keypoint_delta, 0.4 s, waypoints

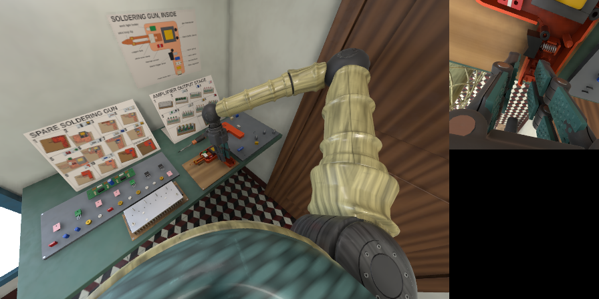R -5 589 506, 23 94 -25, 74 0 67, 21. Base. Head -27 47. Camera 1455, 0 73 68, 100 0 0

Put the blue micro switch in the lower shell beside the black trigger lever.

R526469559447504505491503482 B500500500 E501500
